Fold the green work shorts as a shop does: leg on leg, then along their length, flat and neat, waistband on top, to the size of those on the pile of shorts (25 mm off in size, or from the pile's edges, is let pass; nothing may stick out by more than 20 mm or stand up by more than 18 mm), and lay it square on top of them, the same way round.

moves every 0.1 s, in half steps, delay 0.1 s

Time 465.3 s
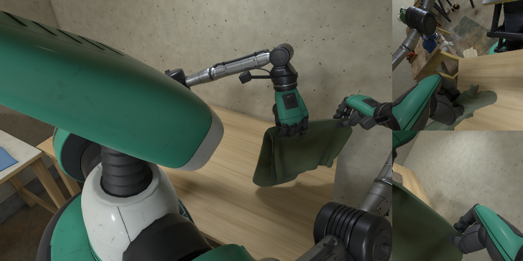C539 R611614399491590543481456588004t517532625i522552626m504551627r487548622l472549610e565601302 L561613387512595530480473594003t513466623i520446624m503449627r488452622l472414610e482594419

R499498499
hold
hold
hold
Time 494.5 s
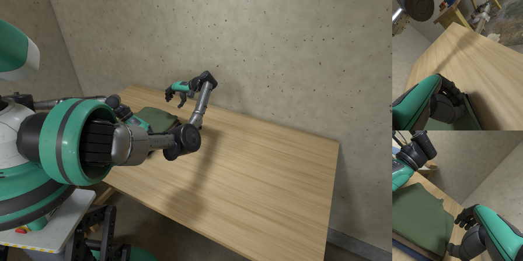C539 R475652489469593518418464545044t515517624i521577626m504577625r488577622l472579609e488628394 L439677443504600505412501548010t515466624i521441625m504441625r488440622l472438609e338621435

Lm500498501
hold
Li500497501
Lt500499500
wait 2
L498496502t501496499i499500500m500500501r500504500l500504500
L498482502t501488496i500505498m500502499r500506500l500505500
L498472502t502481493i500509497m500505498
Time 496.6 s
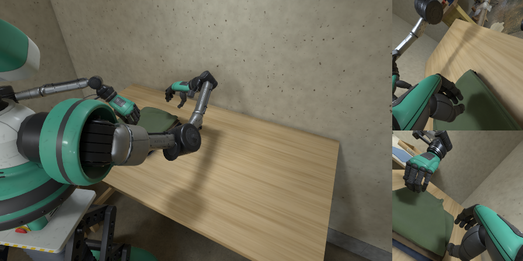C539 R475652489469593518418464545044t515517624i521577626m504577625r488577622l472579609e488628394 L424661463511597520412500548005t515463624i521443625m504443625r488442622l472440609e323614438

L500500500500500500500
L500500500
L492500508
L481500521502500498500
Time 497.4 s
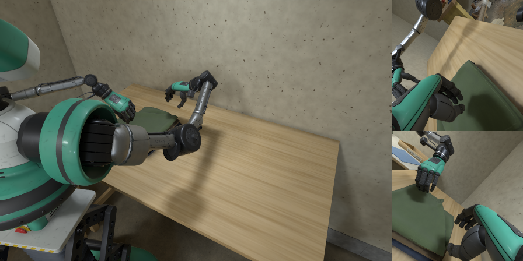C539 R475652489469593518418464545044t515517624i521577626m504577625r488577622l472579609e488628394 L418662471513596523412501548005t515463624i521443625m504443625r488442622l472440609e319615437

L466506551508500496500
L466506553508500496500
L468508551508500496500
L470510549510500496500
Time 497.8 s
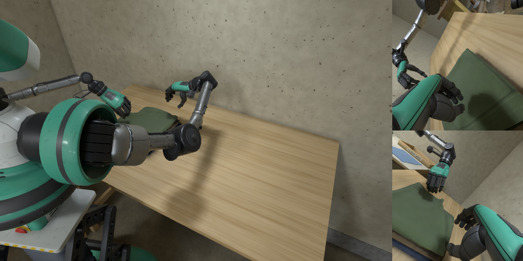C539 R475652489469593518418464545044t515517624i521577626m504577625r488577622l472579609e488628394 L411663483516594529412500548005t515463624i521443625m504443625r488442622l472440609e316616436

L476514545508500496500
L481520541506500496500
L485524536506500498500
L487528530504500498500
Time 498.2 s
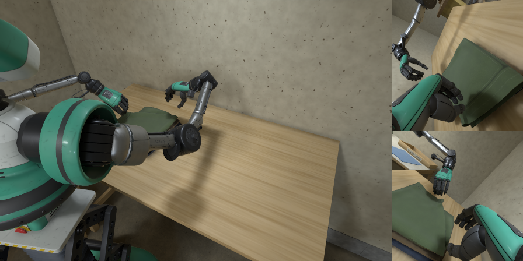C539 R475652489469593518418464545044t515517624i521577626m504577625r488577622l472579609e488628394 L406667492519592534412500548005t515463624i521443625m504443625r488442622l472440609e316617435

L493520518
L498508508502500500500
L500500502
Le496492502
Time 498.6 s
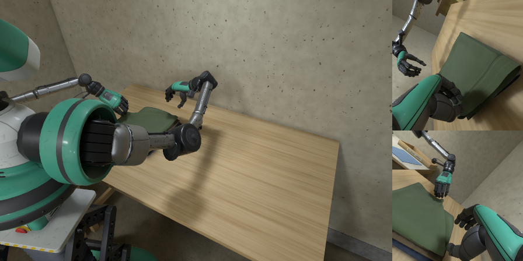C539 R475652489469593518418464545044t515517624i521577626m504577625r488577622l472579609e488628394 L405670496519591535412500548005t515463624i521443625m504443625r488442622l472440609e318619435

hold
hold
hold
L502504504
L506510510
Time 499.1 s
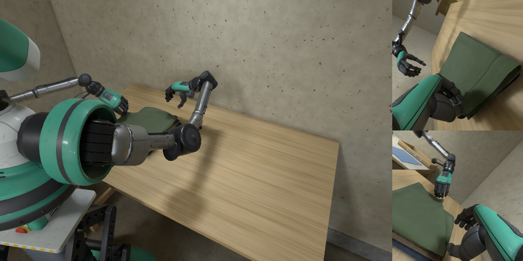C539 R475652489469593518418464545044t515517624i521577626m504577625r488577622l472579609e488628394 L405670496519591536412500548005t515463624i521443625m504443625r488442622l472440609e318618435

L507512516
L509512518
L511510522
L513508522
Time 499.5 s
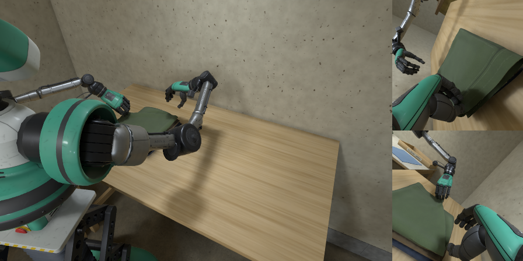C539 R475652489469593518418464545044t515517624i521577626m504577625r488577622l472579609e488628394 L406672498519591535412500548005t515463624i521443625m504443625r488442622l472440609e322619436

L513508524
L513508522
L511508520
L509506516
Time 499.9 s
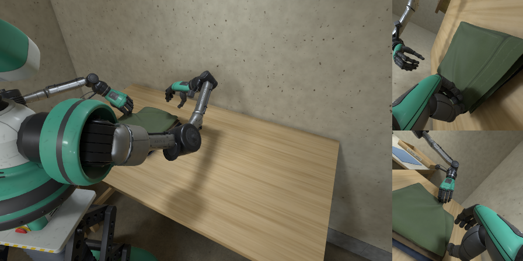C539 R475652489469593518418464545044t515517624i521577626m504577625r488577622l472579609e488628394 L409675504520592535412500548005t515463624i521443625m504443625r488442622l472440609e330618437

L506506512
L504506508
L502506506
L502504502
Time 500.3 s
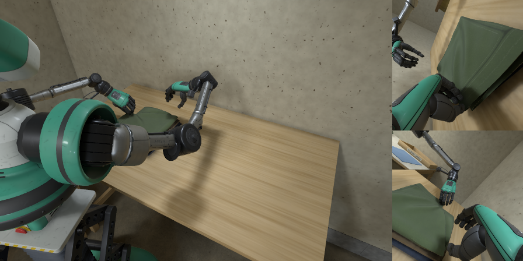C539 R475652489469593518418464545044t515517624i521577626m504577625r488577622l472579609e488628394 L411677507520591535412500548005t515463624i521442625m504443625r488442622l472440609e336618437

hold
Li499500501
hold
hold
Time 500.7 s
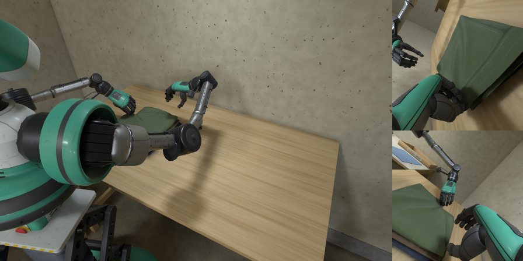C539 R475652489469593518418464545044t515517624i521577626m504577625r488577622l472579609e488628394 L411677507520591535412500548005t515463624i521443625m504443625r488442622l472440609e337618437

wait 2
L500502498
L498502496i501500499
L498504494
L500504494
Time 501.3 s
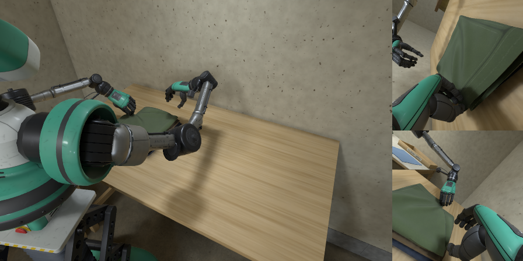C539 R475652489469593518418464545044t515517624i521577626m504577625r488577622l472579609e488628394 L411677507520591535412500548005t515464624i520443626m504443625r488442622l472440609e336618437

L500504496
Lm500499500
Li500498501
hold
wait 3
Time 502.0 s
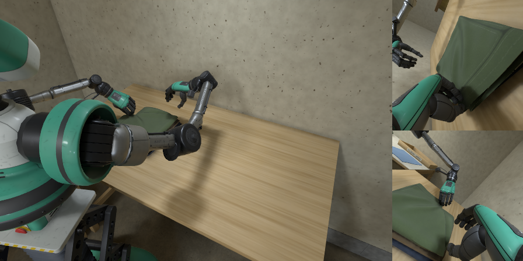C539 R475652489469593518418464545044t515517624i521577626m504577625r488577622l472579609e488628394 L411678506520591536412500548005t515464624i521443625m504443625r488442622l472440609e335618437

L500498500i501498501
L500494500
L500488498i501498501
L502480498
L500470500i500499500
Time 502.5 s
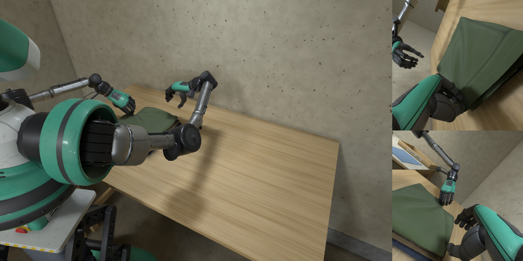C539 R475652489469593518418464545044t515517624i521577626m504577625r488577622l472579609e488628394 L411676506519591535412500548006t515464624i522442626m504442625r488442622l472440609e335618437

L498462498i499501499
L496458496
L494456492
L492456492e472480505
